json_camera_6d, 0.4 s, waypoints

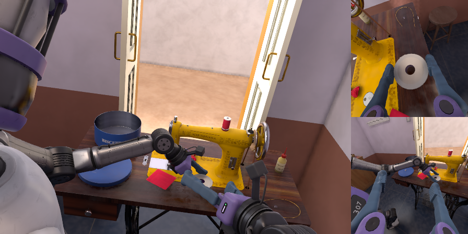R 70 136 609, -44 -25 86, 81 29 51, 100. L 94 217 1035, 65 68 34, -4 48 -87, 73. Camera 753, 12 -87 -49
{"right": {"position": [0.070, 0.136, 0.609], "rotation": [0.381, -0.922, -0.074, 0.811, 0.294, 0.506], "gripper": 0.100}, "left": {"position": [0.094, 0.217, 1.035], "rotation": [0.755, -0.557, -0.346, -0.044, 0.484, -0.874], "gripper": 0.073}}

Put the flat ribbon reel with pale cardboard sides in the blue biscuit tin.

{"right": {"position": [0.070, 0.136, 0.609], "rotation": [0.381, -0.922, -0.074, 0.811, 0.294, 0.506], "gripper": 0.100}, "left": {"position": [-0.035, 0.171, 1.006], "rotation": [0.763, -0.608, -0.219, 0.146, 0.493, -0.857], "gripper": 0.064}}
